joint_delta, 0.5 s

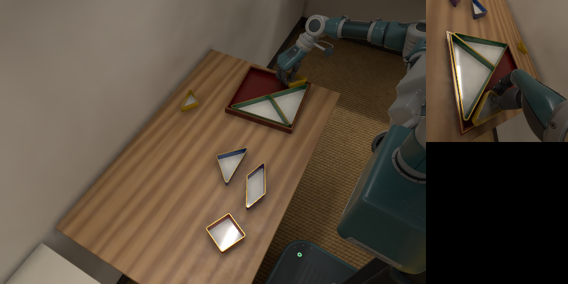R joints 74 84 -88 81 122 -60 -70, 464 -459 47, -4 -7 -100, 57 82 -8, 0, tips 14 41 124, 24 54 125, 5 54 125, -10 43 56, -22 42 51. Torso joints 647. Camera 167 436 908, 35 -47 -81, -83 -56 -3

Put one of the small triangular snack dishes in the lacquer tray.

R486500496497508514486500t502522491i498489496m500489495r500500500l500500500
